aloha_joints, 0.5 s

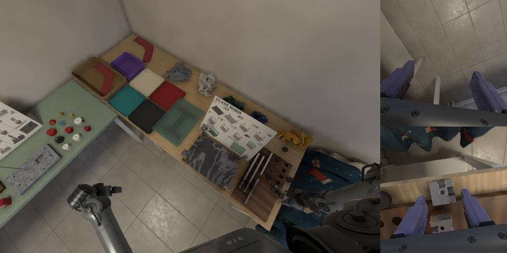R joints 14 69 -123 76 17 -7 61, -24 -555 58, 0 0 -100, -62 78 0, 58. L joints -14 -5 23 108 19 -93 -42, 305 395 204, 0 0 -100, 0 100 0, 94. Torso joints 679. Base. Head -17 68. Camera 215 -17 1027, 37 -11 -92, -30 -96 0
[-0.244, -0.087, 0.401, 1.878, 0.331, -1.622, -0.740, 1.00, 0.244, 1.208, -2.143, 1.329, 0.295, -0.117, 1.065, 0.61, 0.679, 0.000, 0.000, 0.000, -0.301, 1.179]

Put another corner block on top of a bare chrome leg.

[-0.244, -0.087, 0.402, 1.878, 0.331, -1.623, -0.741, 1.00, 0.215, 1.141, -2.125, 1.235, 0.291, -0.095, 1.102, 0.61, 0.679, 0.000, 0.000, 0.000, -0.300, 1.179]
